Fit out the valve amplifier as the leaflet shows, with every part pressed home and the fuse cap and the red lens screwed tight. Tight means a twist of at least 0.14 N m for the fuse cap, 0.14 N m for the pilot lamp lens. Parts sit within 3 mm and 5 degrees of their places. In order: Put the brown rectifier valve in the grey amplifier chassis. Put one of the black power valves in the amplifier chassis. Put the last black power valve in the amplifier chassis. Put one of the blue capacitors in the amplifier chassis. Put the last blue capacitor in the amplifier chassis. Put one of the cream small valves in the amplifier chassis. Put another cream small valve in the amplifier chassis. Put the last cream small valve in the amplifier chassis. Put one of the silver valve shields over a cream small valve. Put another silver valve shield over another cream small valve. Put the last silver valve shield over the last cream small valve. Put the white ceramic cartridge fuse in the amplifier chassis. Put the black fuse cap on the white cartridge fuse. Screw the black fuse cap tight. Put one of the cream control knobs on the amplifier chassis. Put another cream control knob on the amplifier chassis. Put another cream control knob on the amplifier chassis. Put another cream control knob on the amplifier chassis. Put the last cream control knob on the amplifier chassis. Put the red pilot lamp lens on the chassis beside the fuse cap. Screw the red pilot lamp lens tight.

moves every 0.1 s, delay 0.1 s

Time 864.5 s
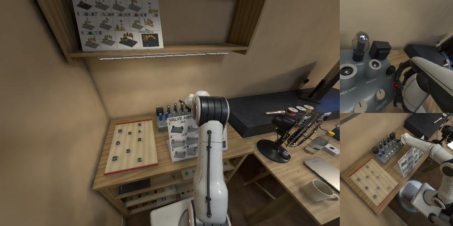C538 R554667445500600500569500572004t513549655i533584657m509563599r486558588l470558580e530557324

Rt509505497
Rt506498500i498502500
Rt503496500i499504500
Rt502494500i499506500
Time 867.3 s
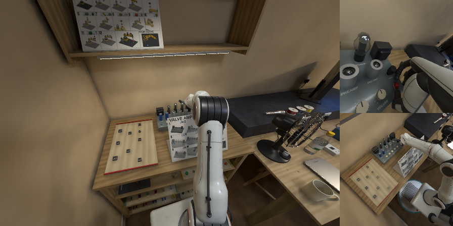C538 R554667445500600500569500572013t517542654i533590656m509563599r486558588l470558580e530557324

Rt499500500i501500500
Rt501500500i498501500m500499504r500499502l500499501
Rt502500501i497501501m499499506r500498505l500499502
Rl500499502
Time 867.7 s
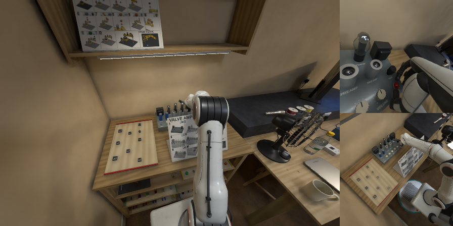C538 R554667445500600500569500572015t520541654i529592656m509563600r486558589l470558580e530557324

Rt502506500i498496500r500500503l501498504
Ri500495500m500500501
Ri500495500
Rt500502500i500495500
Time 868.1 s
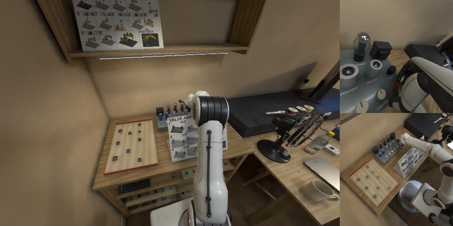C538 R554667445500600500569500572010t524545654i525590657m508562605r486557594l470555584e530557324

Rt500497500i500494499
Rt500500499i500496498
Ri501496498m500500498r500500498l500500498
Rt501504499i501495498m500500497r500501497l500501497
Rm500500496r500501496
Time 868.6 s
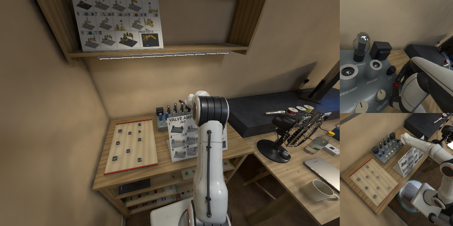C538 R554667445500600500569500572007t524545654i525586657m509561605r486557594l470555584e530557324

hold
Rm500500498l500500499
Rt501504499i501495498m500500498r500500498l500500499
Rt501505498i501494497l500500498
Rt501506498i501493497m500500498r500500498
R500499499i501492497
